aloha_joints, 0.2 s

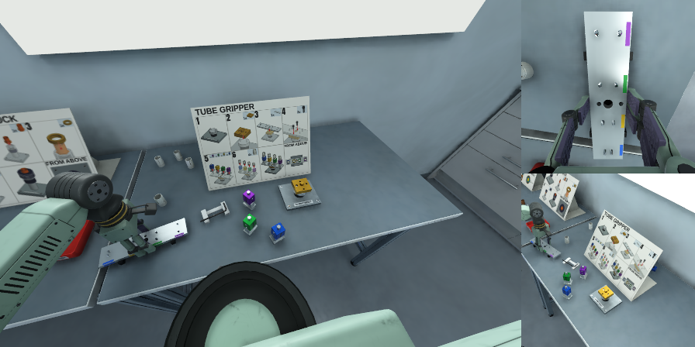R joints -108 93 85 125 85 92 61, 502 279 30, 0 0 -100, -98 -21 0, 56. Torso joints 618. Base. Head -12 48. Camera 233 -17 546, 65 -14 -74, -21 -98 0
[-1.885, 1.631, 1.491, 2.183, 1.477, 1.604, 1.059, 0.46, 0.618, 0.000, 0.000, 0.000, -0.211, 0.837]

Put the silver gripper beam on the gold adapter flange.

[-1.886, 1.649, 1.456, 2.181, 1.442, 1.621, 1.059, 0.36, 0.618, 0.000, 0.000, 0.000, -0.212, 0.836]
